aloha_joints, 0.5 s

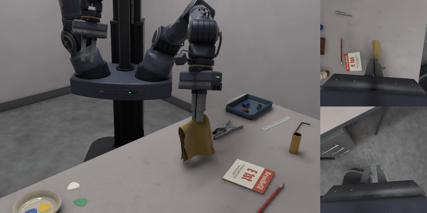R joints -55 21 -24 99 -25 60 22, 447 -61 948, 32 -6 -95, 31 -94 16, 18. L joints 9 55 20 36 -37 68 -44, 736 295 887, 39 -1 -92, -66 -70 -27, 3. Torso joints 372. Camera 1516 213 1278, -91 -2 -42, -4 100 3
[0.164, 0.967, 0.355, 0.628, -0.640, 1.188, -0.766, 0.03, -0.955, 0.360, -0.419, 1.731, -0.434, 1.048, 0.378, 0.16, 0.372]

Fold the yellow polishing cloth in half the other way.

[0.128, 1.016, 0.342, 0.547, -0.656, 1.195, -0.770, 0.00, -0.955, 0.360, -0.419, 1.732, -0.434, 1.048, 0.378, 0.16, 0.372]
